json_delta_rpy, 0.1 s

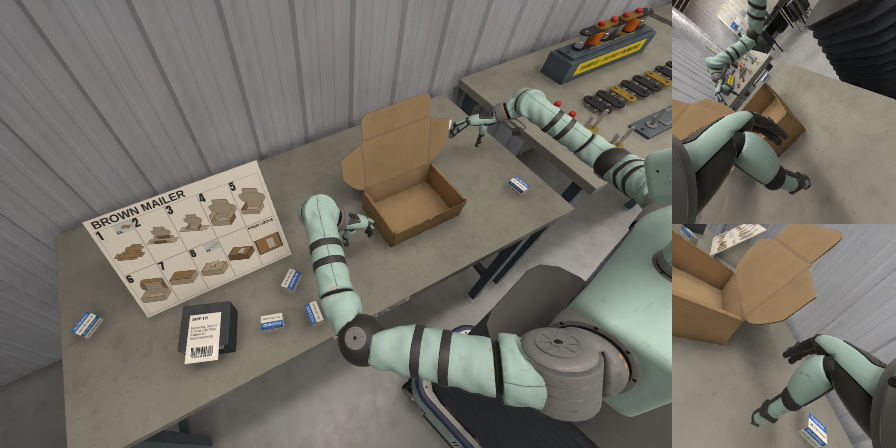R 587 -336 113, 15 20 -97, 81 54 23, 78, tips 13 -6 104, 17 85 105, 4 85 105. L 540 192 114, 0 -4 -100, 24 97 -4, 55, tips 13 -5 105, 17 -73 105, 3 -73 105. Base. Camera 206 541 896, 43 -36 -83, -66 -75 -2

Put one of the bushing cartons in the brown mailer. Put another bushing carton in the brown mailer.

{"right": {"position": {"x": 9.0, "y": -7.7, "z": 0.6}, "rotation": {"roll": 1.7, "pitch": -0.4, "yaw": -6.2}}, "left": {"position": {"x": -4.0, "y": 14.6, "z": -1.0}}}
